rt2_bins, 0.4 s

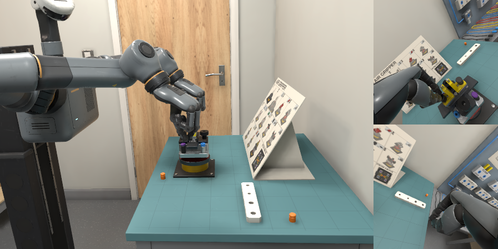R 509 -286 220, 0 -1 -100, 96 -27 0, 0, tips 14 42 121, 24 51 125, 6 44 68, -13 41 61. L 504 33 185, 1 0 -100, -98 19 -1, 0, tips 17 -41 124, 24 -53 125, 6 -44 75, -13 -40 66. Base. Camera 584 -1019 467, -10 95 -28, 99 8 -6

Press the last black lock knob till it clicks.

0 128 128 128 128 128 128 255 128 128 128 128 128 128 128 128 128 128 128 128 128 129 120 128 128 128 254 129 128 128 129 128 128 128 128 124 128 128 124 128 128 128
